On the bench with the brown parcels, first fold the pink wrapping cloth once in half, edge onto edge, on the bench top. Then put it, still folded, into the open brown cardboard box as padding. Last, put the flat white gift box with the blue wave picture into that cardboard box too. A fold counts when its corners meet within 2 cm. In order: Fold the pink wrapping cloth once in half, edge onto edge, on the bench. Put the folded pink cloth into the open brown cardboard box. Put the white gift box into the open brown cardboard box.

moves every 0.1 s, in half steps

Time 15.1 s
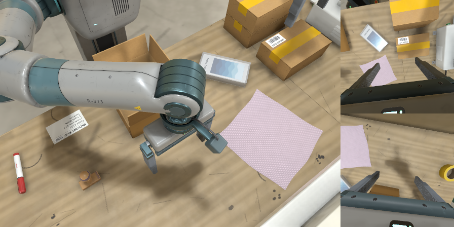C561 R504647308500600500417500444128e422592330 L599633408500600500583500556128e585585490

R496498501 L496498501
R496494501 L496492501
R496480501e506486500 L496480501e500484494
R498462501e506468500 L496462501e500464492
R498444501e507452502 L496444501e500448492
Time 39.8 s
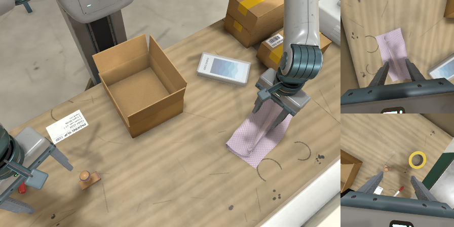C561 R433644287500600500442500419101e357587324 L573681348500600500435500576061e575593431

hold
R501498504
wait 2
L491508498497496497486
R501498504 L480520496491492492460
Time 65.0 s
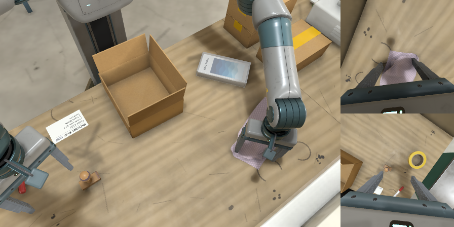C561 R433644287500600500441500419101e357587324 L568701326500600500404500527105e557611408

L507504504499500496500
L506490505
L505472503
L501454502499496498500
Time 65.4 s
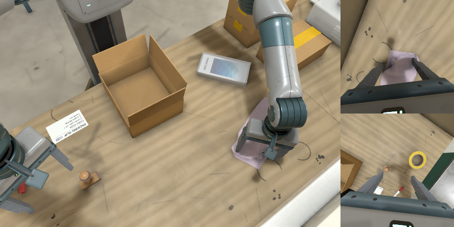C561 R433644287500600500441500419101e357587324 L568700326501600500404501527105e557610409

L493442504500492500500
L487440506501488502500
L485448506501486502500
L490464503501488502500
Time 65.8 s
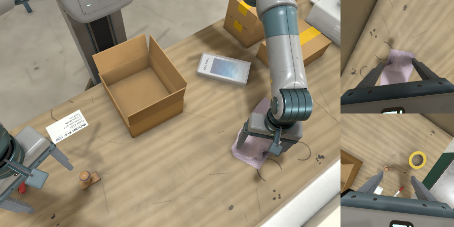C561 R433644288500600500441500419101e357587324 L567690326500600500402500522105e558604410

L495482504
hold
hold
hold
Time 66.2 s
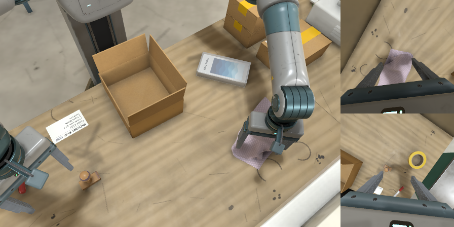C561 R433644287500600500441500419101e357587324 L566688326500600500402500518105e558603410

L499498502499492502500
L496496501499484504500
L492496500500472506500
L489496499498464509500
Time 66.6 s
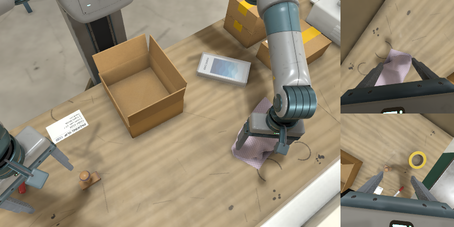C561 R433644287500600500441500419101e357587324 L565688326497600500400497508105e558603410

L487496500498456509500
L487496500499454511500
L487494500499452511500e496506495
L487494498499454511497e494502495
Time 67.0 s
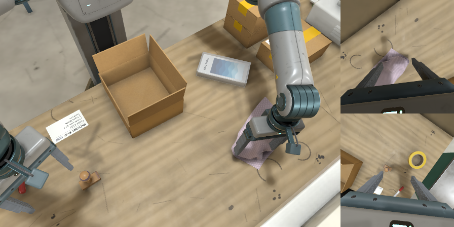C561 R433644287500600500441500419101e357587324 L563688325491600498402491480105e558604410

L487494498499454511500
L487494498499454511500
L487494498499452511500
L487496498499452511500
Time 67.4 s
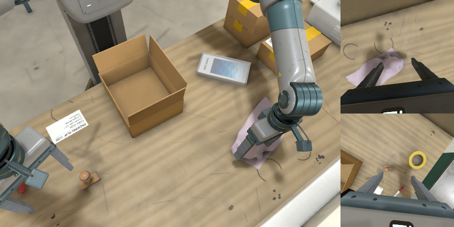C561 R433644287500600500441500419101e357587324 L561687324486599494413485453102e559603411

L486498496499452511500
L488498493497454511500
L488498493497454511500
L488498493497454511500
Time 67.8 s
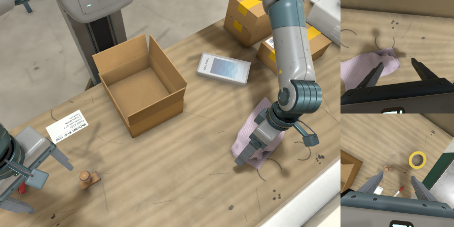C561 R433644287500600500442500419101e357587324 L559687322482598489430479431102e562602413

L488500493499452511500
L487502491500454513500
L487504491503456518500
L485504492505460524500
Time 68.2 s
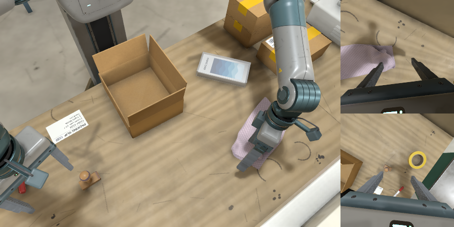C561 R433644287500600500442500419101e357587324 L556688320478596484454475415102e563602414

L483504491506462527500
L482504489505462530500
L482508489505462530500
L483508486505462530500
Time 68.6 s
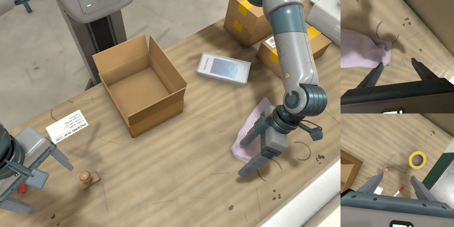C561 R433644287500600500441500419101e357587324 L553689318465592481480472406102e563608414

L483508486507464529500
L483508486507464529500
L481508485507464529500
L481508485505462530500
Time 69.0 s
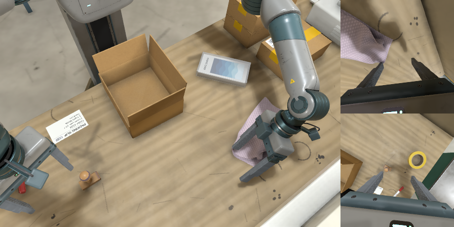C561 R433644287500600500441500419101e357587324 L551691314454586476505475403102e562614413

L482510482505462530500
L485510484505462530500
L484510482505462532500
L484508482505462532500
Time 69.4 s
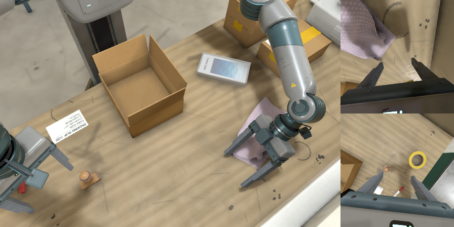C561 R433644287500600500442500419101e357587324 L548693311446577467531482407102e562620414

L486508481507462529500
L487510483507464529500
L485508484506464527500
L487510485504466528500
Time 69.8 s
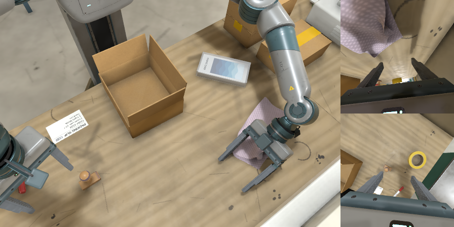C561 R433644287500600500441500419101e357587324 L545695307442569457553493416102e564625416

L490504486502472522500
L493502492503480516500
L495500497
L498498501501496504500
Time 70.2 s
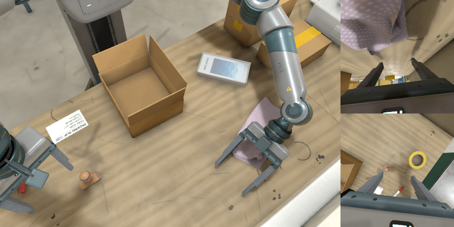C561 R433644287500600500441500419101e357587324 L544696305441565452563500422102e565628418

hold
hold
hold
L505492509500504494492
L513488515504506486481
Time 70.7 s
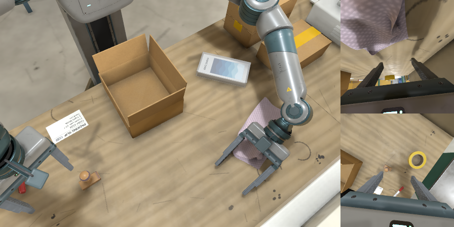C561 R433644287500600500441500419101e357587324 L544696305441565452563500422096e565628418

L523480522507510475500
L531474528509514468487
L537472533512518463500e494430485
Re506502498 L540472536513518461489
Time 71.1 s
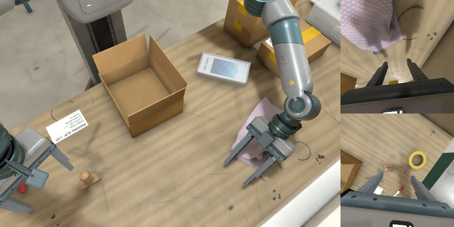C561 R433644287500600500441500419101e357587324 L549692309449576460556494418070e566618417

L542476536513518461500
L546476534513520461492
L544488537516522462500
L544492535516526464492
